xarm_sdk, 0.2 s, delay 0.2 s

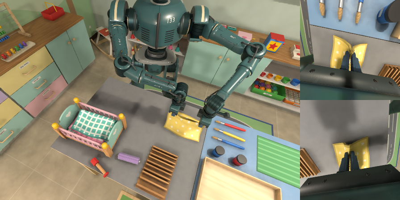R 423 134 82, 1 0 -100, -93 36 -1, 6. L 480 286 82, 0 0 -100, 93 -36 0, 7. Base. Camera 897 3 846, -59 -2 -81, -8 100 4
right.set_servo_cartesian([422.6, 134.3, 81.7, -179.4, 0.0, -111.0])
right.set_gripper_position(50)
left.set_servo_cartesian([480.0, 285.8, 82.2, 179.7, 0.1, 68.9])
left.set_gripper_position(52)
base.move(0.0, 0.0, 0.0)

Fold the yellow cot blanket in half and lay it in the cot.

right.set_servo_cartesian([424.0, 131.4, 141.3, -178.0, -0.2, -110.3])
left.set_servo_cartesian([479.2, 283.8, 140.9, 178.3, 0.1, 70.0])
left.set_gripper_position(48)
base.move(0.0, -0.1, 0.0)
